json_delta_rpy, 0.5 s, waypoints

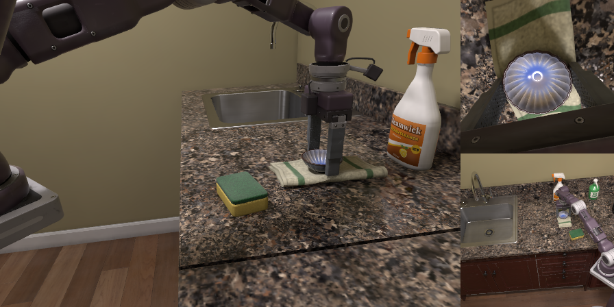R 617 -233 30, 0 0 -100, -71 -71 0, 81. Camera 56 -435 289, 73 57 -38, 60 -80 -5

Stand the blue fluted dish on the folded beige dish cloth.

{"arm": {"position": {"x": -0.1, "y": 0.0, "z": 2.3}, "rotation": {"roll": 0.0, "pitch": -0.1, "yaw": 0.0}, "grip": 1.00}}
